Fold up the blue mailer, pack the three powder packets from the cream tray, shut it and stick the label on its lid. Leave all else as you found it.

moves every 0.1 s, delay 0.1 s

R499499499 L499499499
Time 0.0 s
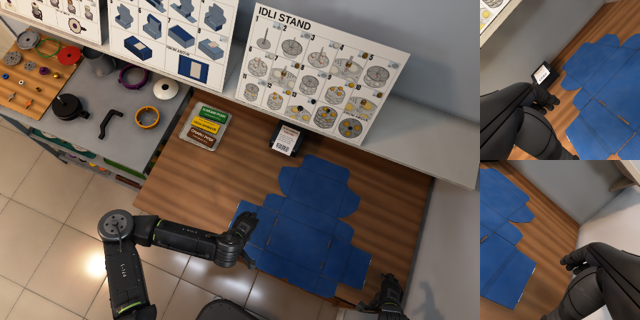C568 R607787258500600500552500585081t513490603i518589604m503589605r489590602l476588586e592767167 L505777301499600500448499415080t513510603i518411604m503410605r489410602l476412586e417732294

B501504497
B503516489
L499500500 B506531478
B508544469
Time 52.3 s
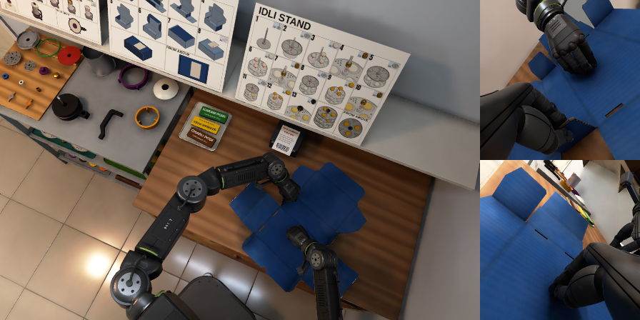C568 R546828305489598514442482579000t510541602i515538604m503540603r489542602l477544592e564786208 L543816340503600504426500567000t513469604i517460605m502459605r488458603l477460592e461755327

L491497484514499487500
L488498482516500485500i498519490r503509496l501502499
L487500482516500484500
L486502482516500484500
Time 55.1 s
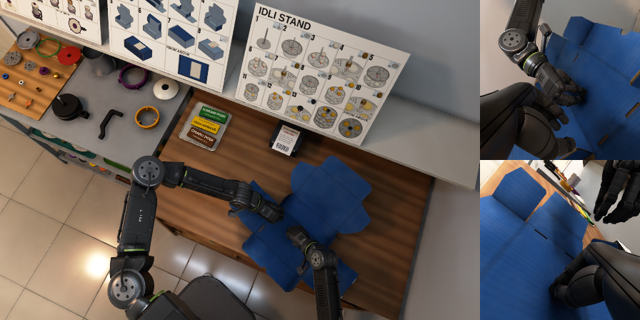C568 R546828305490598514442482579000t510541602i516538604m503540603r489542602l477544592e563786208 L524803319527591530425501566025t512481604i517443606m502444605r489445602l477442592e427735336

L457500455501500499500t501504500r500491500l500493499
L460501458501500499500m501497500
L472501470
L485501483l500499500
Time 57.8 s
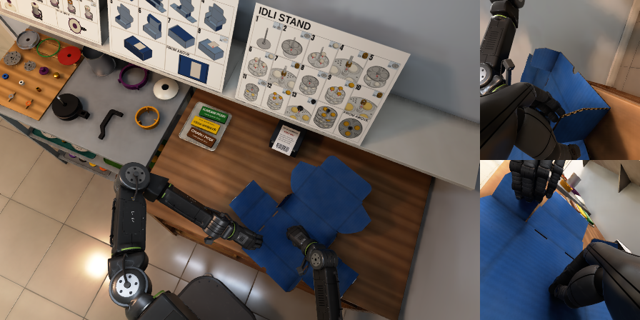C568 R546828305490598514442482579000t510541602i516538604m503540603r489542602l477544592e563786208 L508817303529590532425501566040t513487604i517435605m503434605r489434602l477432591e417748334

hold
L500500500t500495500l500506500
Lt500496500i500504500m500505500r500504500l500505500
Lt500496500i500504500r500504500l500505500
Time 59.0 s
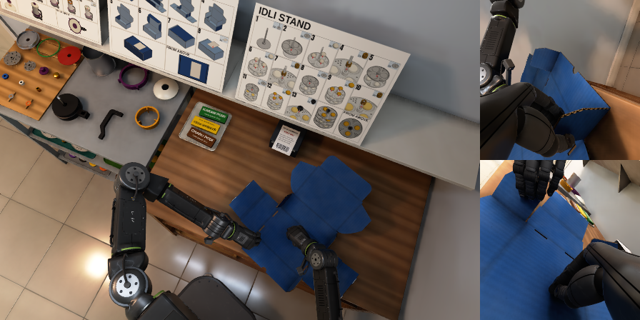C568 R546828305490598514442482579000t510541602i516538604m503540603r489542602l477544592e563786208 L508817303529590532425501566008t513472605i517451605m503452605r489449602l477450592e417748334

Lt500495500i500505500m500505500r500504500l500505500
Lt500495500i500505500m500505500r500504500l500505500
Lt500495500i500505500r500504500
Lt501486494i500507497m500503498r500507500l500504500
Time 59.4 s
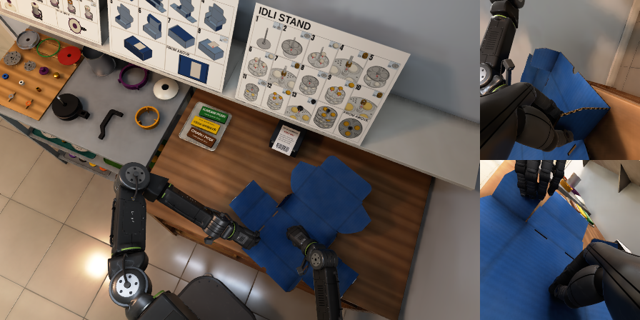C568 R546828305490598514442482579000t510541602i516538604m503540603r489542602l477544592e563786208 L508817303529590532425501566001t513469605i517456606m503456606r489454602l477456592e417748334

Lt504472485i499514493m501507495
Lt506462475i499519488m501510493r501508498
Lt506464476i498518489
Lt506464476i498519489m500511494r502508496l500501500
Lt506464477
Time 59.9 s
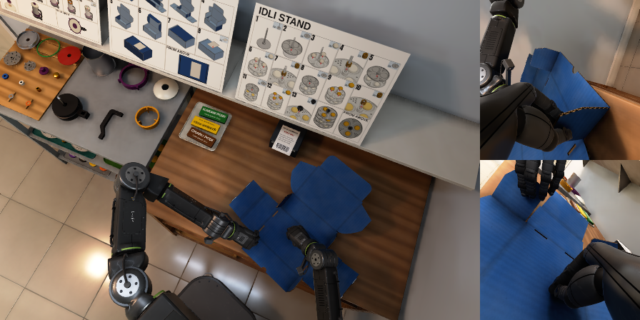C568 R546828305490598514442482579000t510541602i516538604m503540603r489542602l477544592e563786208 L508817303529590532425501566000t513466604i517457604m504456605r489456603l477459592e417748334

L502499501499500500500i498519490
L512497508496498503500
L523495516492497506500
Re498503500 L531498523487495510500e544466505
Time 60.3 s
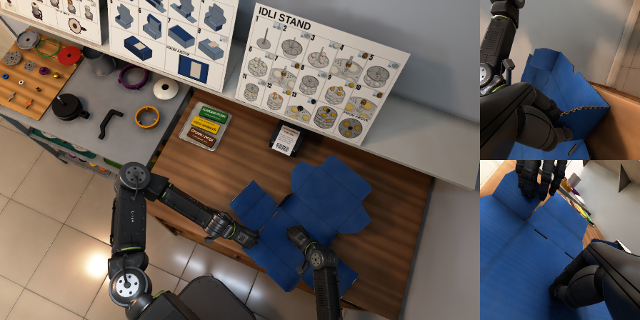C568 R546828305490598514442482579000t510541602i516538604m503540603r489542602l477544592e563786208 L509817304528591530425501566000t513467604i518458605m507457605r489456603l477459592e420746335

L534503529485494513500e547474503
L535513532484493515500i498517491r502510495e544492500
L532521530483494515500i498516491r502512494
L526527522484495513500
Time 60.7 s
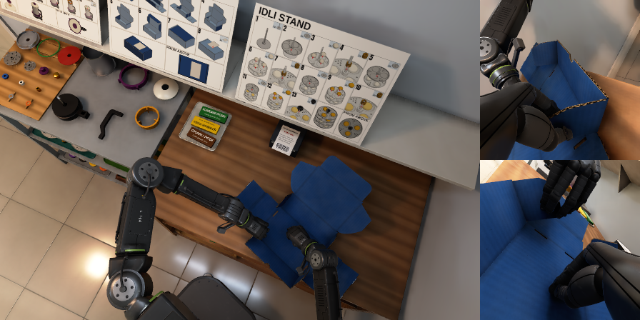C568 R546828305490598515442482579000t510541602i515538604m503540603r489542602l477544592e563786209 L518818311512598516421500562000t513467604i518459604m507456605r490454604l477459592e434741336

L519528514487496510500
L512521507492497506500i499514492m497512493r502513493
L507513503
hold
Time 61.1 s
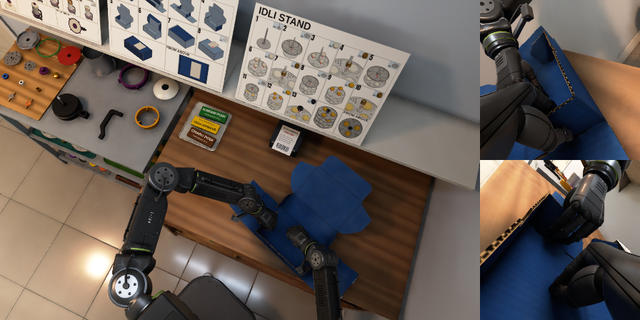C568 R546828305490598514442482579000t510541602i516538604m503540603r489542602l477544592e563786209 L523824315500600501419499559000t512468604i517459604m507456605r489455603l477459592e440748335

hold
L502507502t507463476i499513493r501511494
hold
R504498499
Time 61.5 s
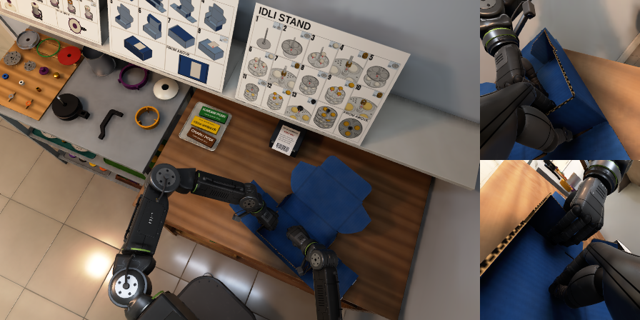C568 R546828305490598515442482579000t510541602i515538604m503540603r489542602l477544592e563786209 L523825315500600501419499558000t513467604i518459604m506456605r489459601l477459592e440748334

R511478499
R520459497t505512494i501492496m501498499r500501500l500501500 Lt506463477i497517491m498512494r501500501
R530445494t504501499i501502500m500504500r500506500l499505500 L501506500
R536445488t503493502i502506501m500506501l500505500
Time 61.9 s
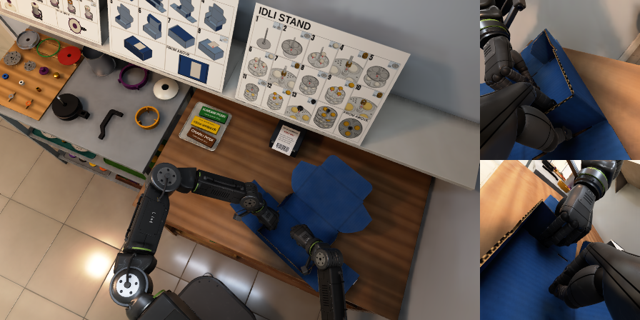C568 R551818304490599514442483579000t510541602i516539604m503541604r489544602l477545592e567782208 L524825316500600501419499558000t513466604i518458604m506454606r490462600l477459592e440748335

R542450485500500499500t503484503i502513501m500511501r500510500l500510500
R542460484500498495500t502488503i501510501m500507502r500503500l501504500 Lt506465477i498518490r501503499
R539471485500497490500t502483504i500513501m500511502r500507500l500507500
R535482487500495485500t501486501i500513500m500512500r500509500l500510500
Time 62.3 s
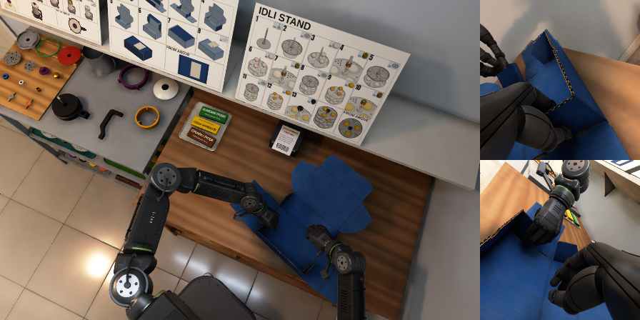C568 R565804300494599514440485578008t512529604i518550605m503550605r489551602l477553592e573775205 L524825316500600501419500558000t513466604i518458604m506454606r490462601l477459592e440748334

R531492489500494480500t500484500i500515500m500515500r500514500l500513500
R527499491501494479500m500512500r500510500l500511500
R523505492501494480500r500507500
R517512494501495485500t500497500
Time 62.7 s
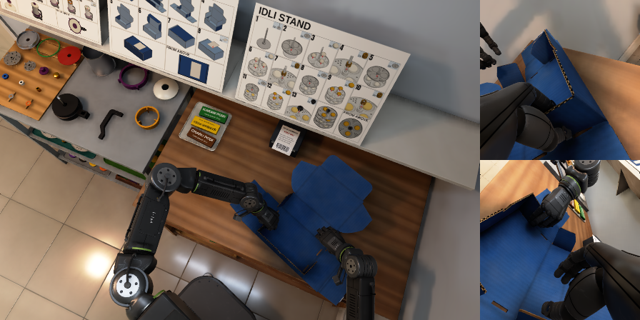C568 R575802297515598515433498574038t512514604i518565605m503565605r489564602l477566592e575771202 L524825316500600501419500558000t513466604i517458604m506454606r490462601l477459592e440748334

R510521496500497490500
R504529498l500501500
R501533499e496509498
R500529499
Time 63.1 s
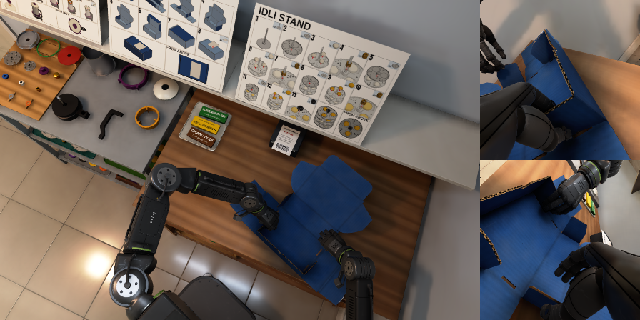C568 R578810296523596516431504572040t512513604i518565605m503565605r489566602l477568592e574773201 L524825316500600501419500558000t513466604i517458604m506454606r490462601l477459592e440748335

R499519499
hold
hold
R500501500
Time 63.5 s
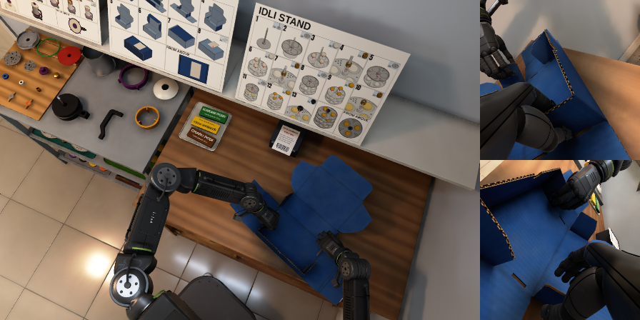C568 R578814295523596516431504572040t512513604i518565605m503565605r489566602l477568592e574774200 L524825316500600501419500558000t513466604i517458604m506454606r490462601l477459592e440748335

hold
Rt500503500i500497500m500497500r500497500l500499500
Rt500505500i500495500m500495500r500495500l500497500
Rr500495500
Rt500504500i500495500m500495500r500494500l500497500
Rt500504500i500495500m500495500r500494500l500496500 Lr500504498
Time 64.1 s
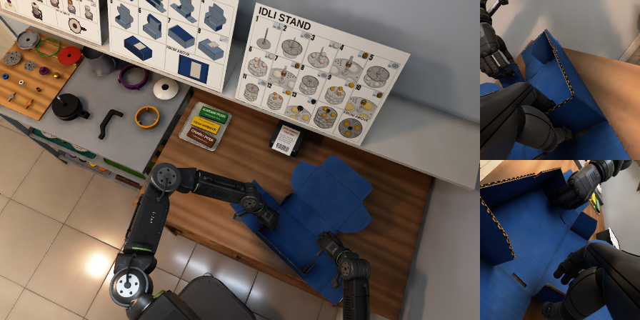C568 R578815295523596516431504572031t512517604i518561605m503561605r489561602l476565592e574774201 L524825316500600501419500558000t513466604i517458604m506454606r490462601l477459592e440748335

Rt500504500i500495500m500495500r500494500
Rt500504500i500495500m500495500r500494500l500496500
Rt500504500i500495500m500495500r500494500l501496500
Rt500504500i500495500m500495500r500494500l501495500
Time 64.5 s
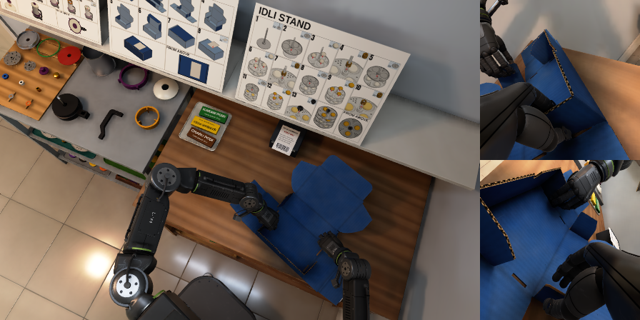C568 R578815295523596516431504572021t513521604i518555605m503555605r489554603l476561592e574774201 L524825316500600501419500558000t512466604i517458604m506454606r489463600l477459592e440748335

Rt500504500i500495500m500495500r500494500l500495500
Rt500504500i500495500m500495500r500494500l500495500
Rt500504500i500495500m500495500r500494500l500494500
Rt500505500i500495500m500495500r500495499l500494500
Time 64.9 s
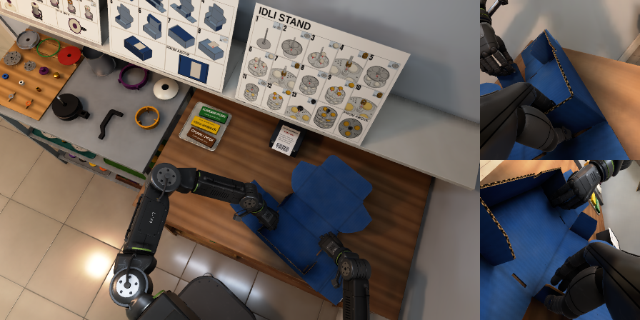C568 R578815295523596516431504572010t513526604i518549605m503549605r489547603l477555592e574774201 L524825316500600501419499558000t512466604i517458604m506454606r489463600l477459592e440748334

Rt500505500i500494500m500495500l500494500
Rt500505500i500495500m500495500l500494500
Rt500507498i500496498m501498499l500492500
Rt502521491i499490495m501495497r501497499l500493499
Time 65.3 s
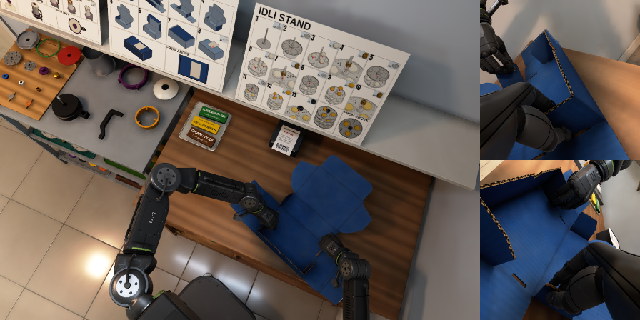C568 R578815295523596516431504572001t513530605i518543606m503544606r489544602l476547592e574774201 L524825316500600501419499558000t512466604i517458604m506454606r489463600l477459592e440748335

Rt505533480i498484490m501492494r501495498
Rt506535478i498482489m501490494r501494497l501497499
Rt506535478i498481489m501489494
Rr501494497l502497499
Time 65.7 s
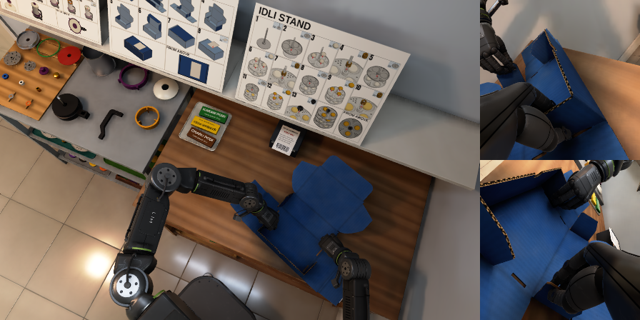C568 R578815295523596516431504572000t513533604i518542604m505543604r489543602l476543592e574774201 L524825316500600501419499558000t512466604i517458604m506454606r489463600l477459592e440748335

Ri498481490
Rm502490495
hold
hold
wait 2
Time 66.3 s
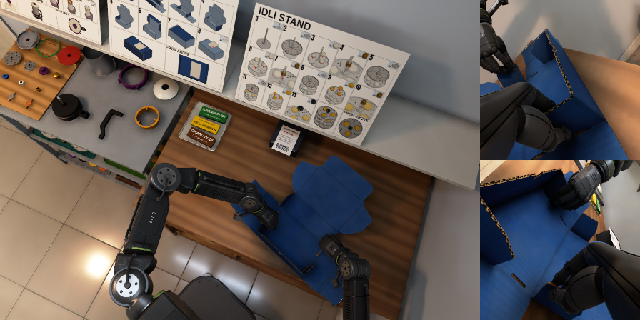C568 R577815295523596516431505572000t513532604i517542605m501542605r489543602l476542592e574774201 L524825316500600501419500558000t512466604i517458604m506454606r489463600l477459592e440748335

R501500501
hold
hold
Lt507465478m498514493
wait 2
R494503497505501495500
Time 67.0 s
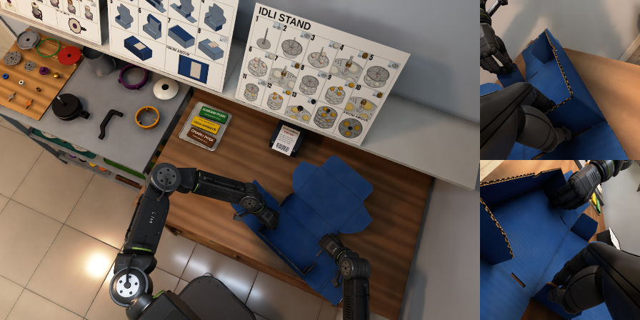C568 R578815296523596516431505572000t513532604i517541605m501542605r489543602l476542592e574774201 L524825316500600501419500558000t512466604i517458604m506454606r489463600l477459592e440748335

R488507493510501491500
R481512486513501488500
R479518481514500488500
R479524480513500488500
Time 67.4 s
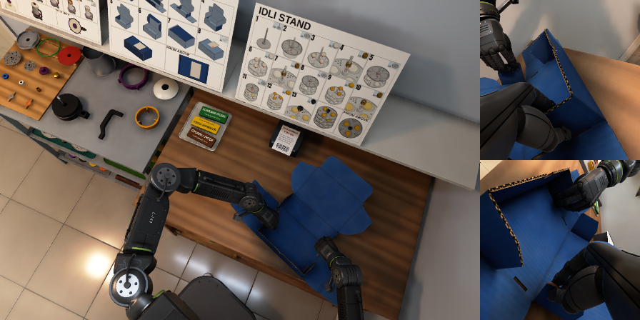C568 R573816293534590527432504573000t512532604i517541605m502542604r489542601l477542592e573777192 L524825316500600501419500558000t512466604i517458604m506454606r489463600l477459592e440748334

R482528481513500488500t506535479i499482490l499498499
R487523487509500492500
R493515492505500496500
hold
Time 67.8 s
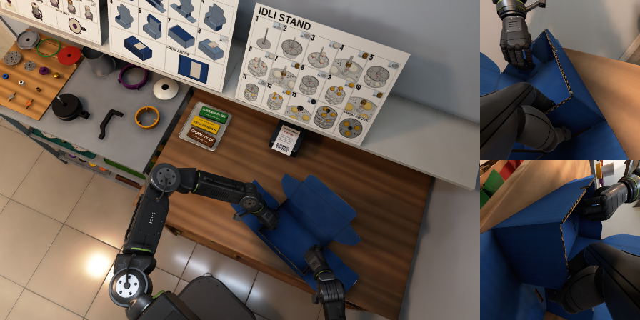C568 R569822289544582538432503573000t511532604i517542605m502542604r489542601l476541591e571781183 L524825316500600501419500558000t512466604i517458604m506454606r489463600l477459592e440748334

hold
R499504499
hold
R499504499501501500500
R499505498502501498500
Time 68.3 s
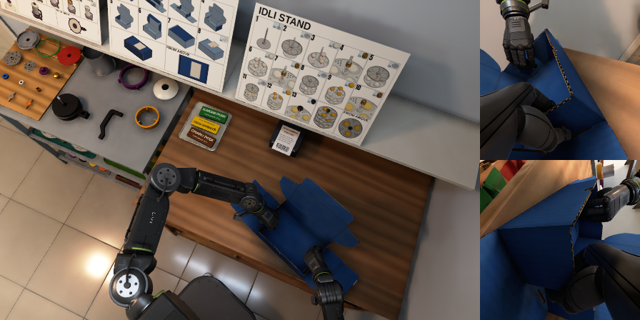C568 R569822289544581538432503573000t511532604i517542605m502542604r489542601l476541591e570781183 L524825316500600501419500558000t512466604i517458604m506454606r489463600l477459592e440748334

R499506497504501497500
R499507497505501496500r501496498l499499500
R500507497506501495500
R500507497506501495500
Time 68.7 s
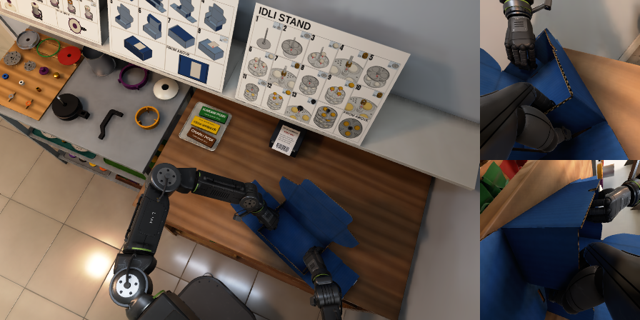C568 R569823288547578542432502573000t511532604i517542605m501542604r490542601l476542592e569782180 L524825316500600501419500558000t512466604i517458604m506454606r489463600l477459592e440748334

R499507497506501495500
R499507498506501495500
R499507498505501495500
R499507499505501495500
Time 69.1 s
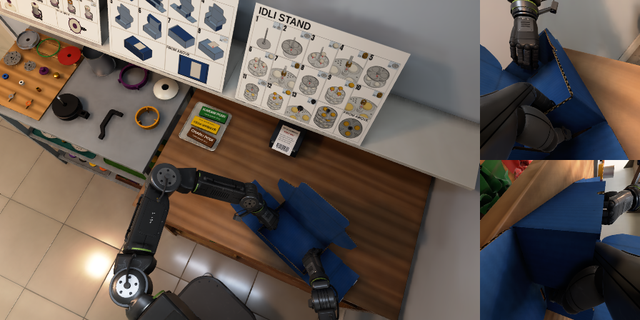C568 R569824288552571547432501573000t511532604i517542605m501542604r490543601l475542592e567784177 L524825316500600501419500558000t512466604i517458604m506454606r489463600l477459592e440748334

R499506499504501496500
R499505499503501497500t508535479m503490494r501496498l500497499
hold
hold
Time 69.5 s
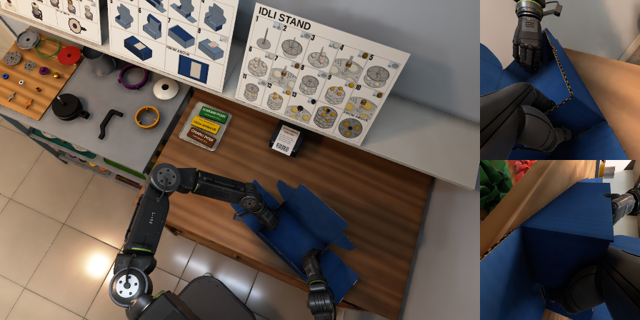C568 R569824287555567550432501573000t511532604i517542605m502542604r490543601l475542592e566786176 L524825316500600501419500558000t512466604i517458604m506454606r489463600l477459592e440748334

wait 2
R500507500500501501500
R500507500499501502500
hold
R501507500
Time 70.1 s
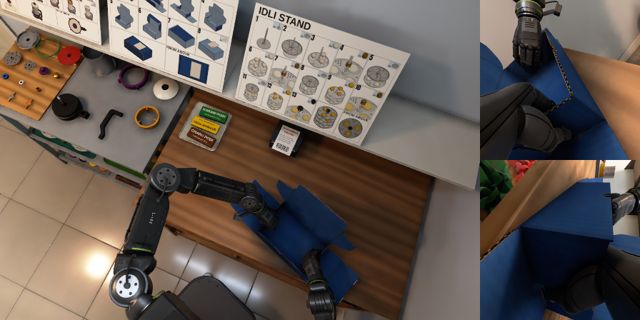C568 R569824287554569549432501573000t511532604i517542605m502542604r490543601l475542592e567785177 L524825316500600501419500558000t512466604i517458604m506454606r489463600l477459592e440748334

hold
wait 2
L500500500500500500500
hold
hold
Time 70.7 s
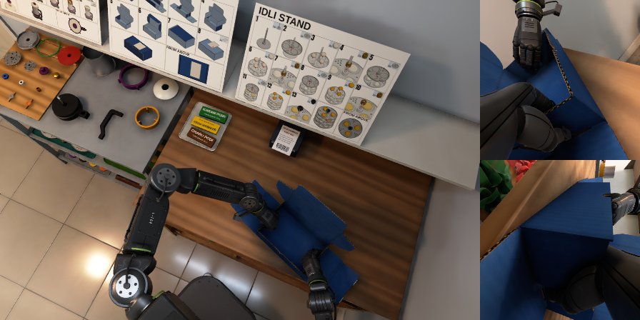C568 R569824288554569549432501573000t512532604i517542605m502542604r490543601l476542592e567785177 L524824316500600501419500558000t512466604i517458604m506454606r489463600l477459592e440748334

L501501500m499515491
L500500499
hold
Rt508535479m502491495r500497498l500497499
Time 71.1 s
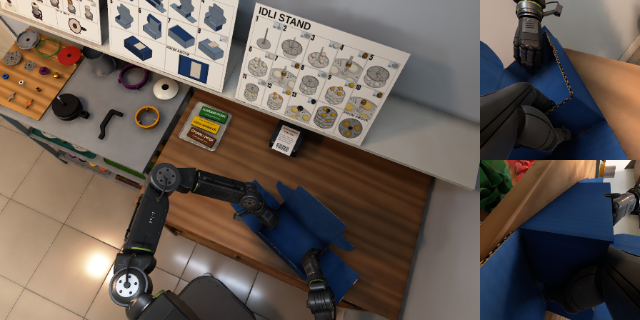C568 R569824288554569548432501574000t512532604i517542605m502542604r490542601l476542592e566785177 L524824316500600501419500558000t511466604i517458604m503454606r489463600l477459592e440748335

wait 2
Lt504481492i499509496m501508497r501501500
Rr500498499 Lt501500500i500501500m500501500r500501500
Lt500501500i500499500m500499500r500499500l500499500
Lt500501500i501499500m500499500r500498500l500498500
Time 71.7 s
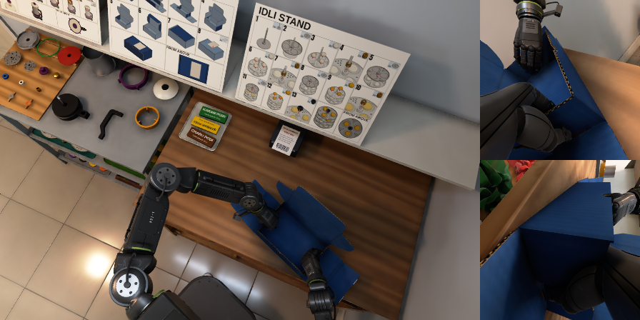C568 R569824288554569548432501574000t512532604i517542605m503542604r489543601l476542592e566785177 L524824316500600501419500558001t511468604i517456605m502452607r489463601l477459592e440748335

Lt500501499i500498499m500498499r500497500l500497500
Lt500502499i500498499m500498499r500497499l500496500
Lt500504500i500495500m500496499r499492500l499492500
Lt501504501i501494501m501498499r500489501l500492500
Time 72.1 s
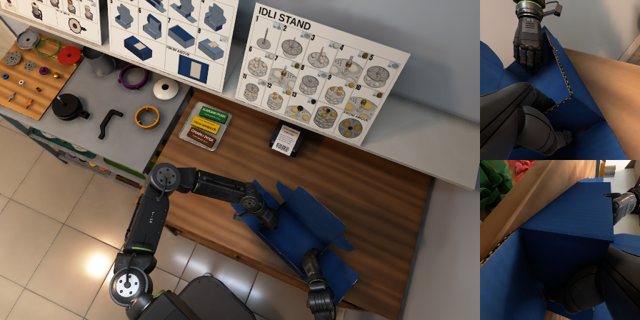C568 R569824288554569548432501574000t512532604i517542605m503542604r489543601l476542592e566785177 L524824316500600501419500558006t511470603i517453604m502448606r489459600l477455592e440748335

Li501494501m501499499r501486501l500493500
Li500498500m501501498r501488501l500495500
Lt501506500i500495500m501497498r502486500l500492500
Lm501497498r503487500
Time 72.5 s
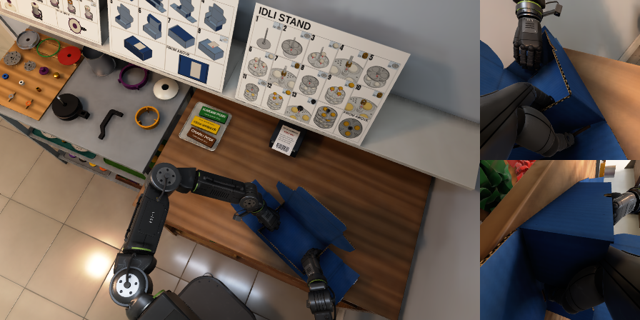C568 R569824288554569548432501574000t512533604i517542605m503542604r489543601l476541592e566785177 L524824316500600501419500558013t512473604i517448605m503446604r489443601l477446592e440748335

Lm500496500r501495500
R501506499500500500500 Lt500502500i500498500m500499501r499503501
L501491500r498506501
L501475500500501500500
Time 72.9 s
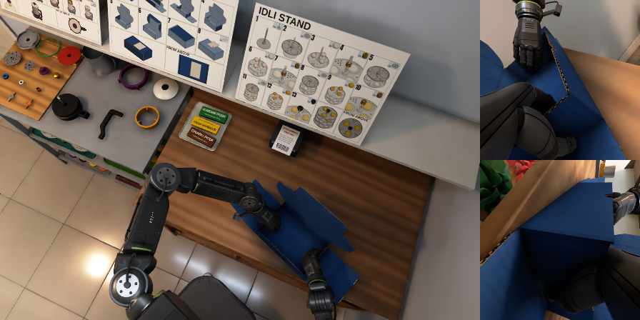C568 R569824288554569548432501573000t512533604i517542605m503542604r489543601l476541592e567785177 L524824316500600501419500558022t513478604i518444605m504443605r490441602l477441592e440748335

L500458500500502500500
L498445502500504500500e490475503
Re498503500 L490447508498503498500t500502500i500498500m500498500r500498500l500498500e478478503
L478459518496499495500e463488503
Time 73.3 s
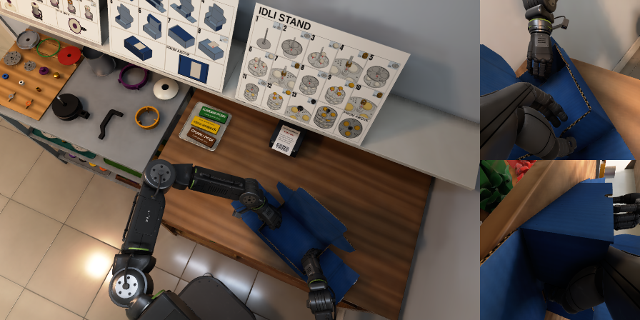C568 R569824288554569548432502573000t512533604i517542605m503542604r489543601l476541591e566784177 L523809317501600501420500561022t513478604i518443605m504443605r489442602l477441592e436741336

L464476529493495491500e447502501
Rm502492496r500499500 L453488539492492490500e437510497
L447495545492492490500e437512493
L445497548494494492500
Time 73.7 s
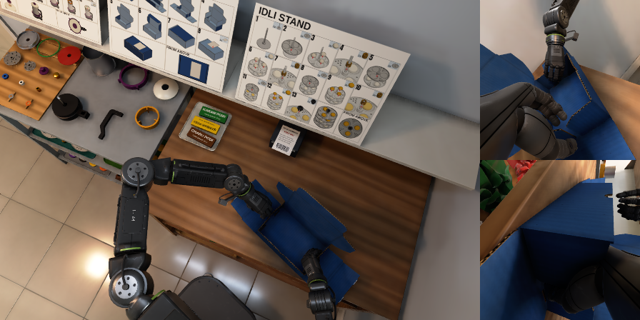C568 R569824288554569548432502573000t513533604i517542605m506542604r489543601l476541591e567785177 L510803327511599494417513555026t513480604i518441605m504441605r489441602l477439592e418742335

Rm498494497 L446497548496497494500t500499500r500503500l500503500
L448496548t501489498i500505499m500502500
L458497540498500498500t500498500i500502500r500502500l500502500
Rt508534479i498480489m500492496r501498499 L473498525t500492498i500504499r500501500
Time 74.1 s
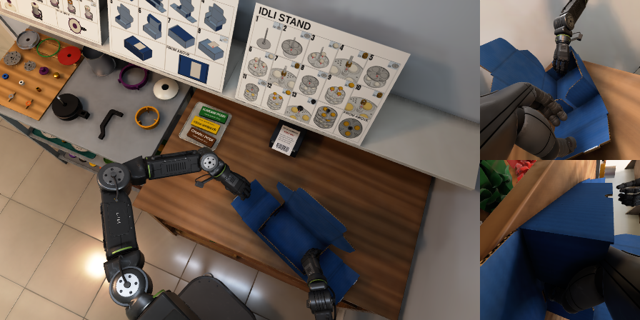C568 R569825288554569548432502573000t512533604i517542605m503543605r489543601l476541592e567785177 L494801343518598491417520552018t513474604i518444605m504442605r489443602l477442592e404744332

Lt502482493i500510497m500506498
L497500502t500499500i500501500m500501500
Rm502491495 Lt501492498i500504499m500503499
Lt499513504i500494502m500498501
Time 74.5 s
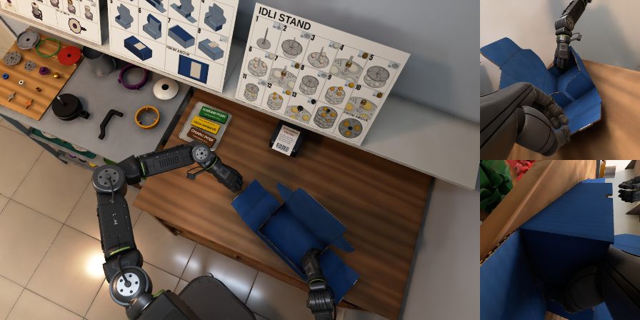C568 R569825288554569548432502573000t513533604i518542605m503543605r489543601l476541592e567785177 L490801346518598490417521552008t514467602i518448604m504445604r489444602l477442592e402745331

hold
Rm498493497
L501502499t499503501i500500501m500502501r500502500l500502500
L501516501501500502500t500495499i500502500m500501500
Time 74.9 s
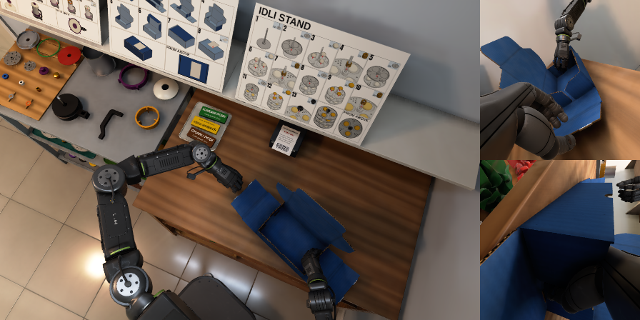C568 R569825288554569548432502573000t514533604i518542605m505543605r490543601l477541591e567785177 L490802346518598490417520552019t513476604i518445605m504445605r489444602l477442592e402745331

L501532503502501503500t500499500i500502500m500502500e512508503
Rm499492496l500497499 L501542503r500501500e514511503
L501544502
L500542500501500501500
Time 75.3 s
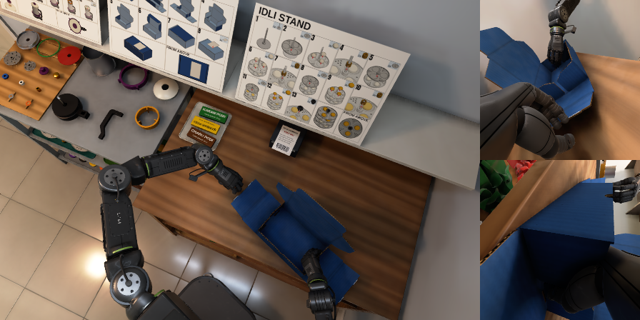C568 R569825288554569548432502573000t513533604i518542605m504543605r490543601l477541591e567785177 L490813347515598491417518553015t513475604i518447605m504446605r489446602l477444592e406748332

L501538498
L508524491499500498500
Rm501491495 L516507484498500496500t500504500i500496500m500496500r500497500l500497500
L521490479496500493500t500506500i500494500m500491500r500494500l500495500
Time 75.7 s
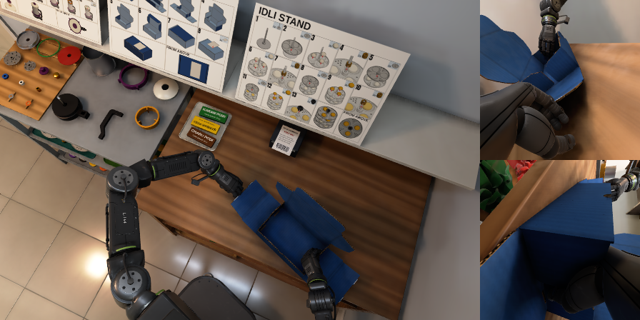C568 R569825288554569548432502573000t513533604i518542605m503543605r490543601l476541592e567785177 L492822345517598490417520552015t513476604i518446605m504449604r489445602l477443592e409753332

L521480478495500491500t500503500i500496500m500492501r500497500l500498500
L519475479494500489500t500506500i500493500m500487501r500494500l500494500
L518474479493500489500t500502500i500498500m499491501r500498500l500497500
L519474478493500489500t500508500i500493500m500487500r500493500l500492500
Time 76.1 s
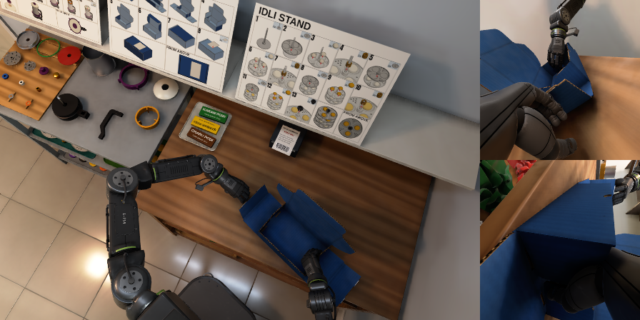C568 R569825288554569548432502573000t514533604i518543605m504542605r490542601l477540591e567785177 L499815338527595484420532551031t513481604i518439605m503437605r489439602l477437592e408753332

L520476477492500489500t500503500i500498500m500493500r500497500l500497500
L521480476492500488500t500508500i500493500m500489499r500493500l500494500e500514497
L521484476493500488500t500509500i500492500m500489499r500492500l500492500e500520495
L515490482495500491500t500508500
